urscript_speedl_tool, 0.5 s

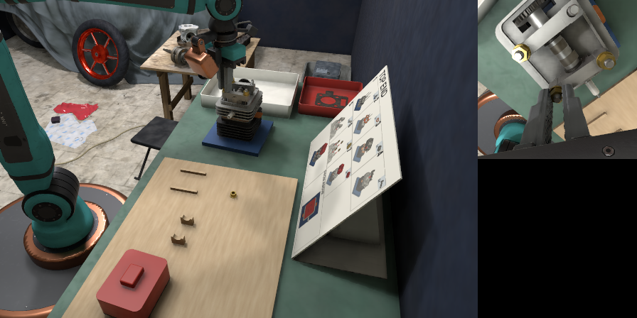R -37 484 907, 0 100 0, 73 0 -69, 13. Camera 1442, 0 63 77, 100 0 0

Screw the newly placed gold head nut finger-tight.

speedl(in_tool([0.001, 0.000, 0.000, 0.00, 0.00, 0.00]), a=5)
rq_move(198)
